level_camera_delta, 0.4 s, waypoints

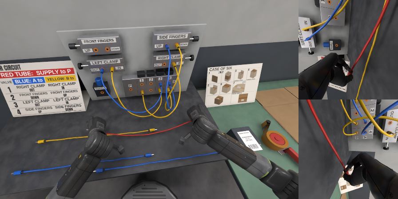R 263 545 366, 63 71 33, -41 -6 91, 2, tips 15 34 124, 16 58 125, 6 44 66, -9 41 58, -21 40 53. L -276 546 290, -70 70 14, -14 6 -99, 3, tips 14 -33 124, 16 -58 126, 6 -44 65, -10 -41 57, -21 -41 52. Base. Head 0 48. Camera 620, 0 74 67, 100 0 0

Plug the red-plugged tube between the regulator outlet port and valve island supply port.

R465469518500466500498t501515495i502486495m500501497r499501498l500502498 L489468524500535499497t503478492i504521491m500499498r499498498l500499499 B500500500
